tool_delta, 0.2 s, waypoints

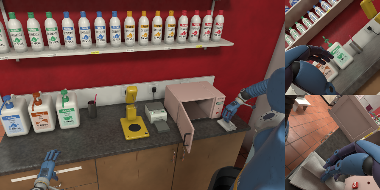R 665 908 1227, -10 99 -4, -93 -11 -36, 5, tips 15 27 144, 23 46 143, 6 47 143, -11 42 138. L -440 895 767, -5 65 76, 4 76 -65, 116, tips 15 27 139, 23 -111 142, 6 -111 142, -10 -112 137. Camera 1821, 1 50 87, 100 -3 0

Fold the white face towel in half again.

R501491510498500500495t501512500i499493497m500496498r500500500 L500500500
